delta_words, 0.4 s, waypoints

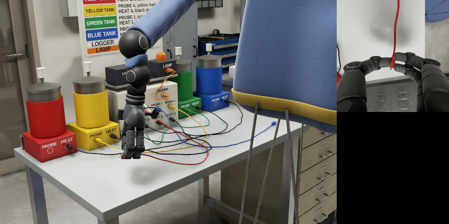R -145 490 1170, -17 98 -3, 36 3 -93, 4, tips 0 -14 158, 15 11 160, -15 13 160. Base. Camera 575, -1 28 96, 100 3 0

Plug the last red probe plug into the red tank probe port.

R left 92 up 6 away 35 tipaway 1 cw 26 close 4t500506497i500495497m500494497
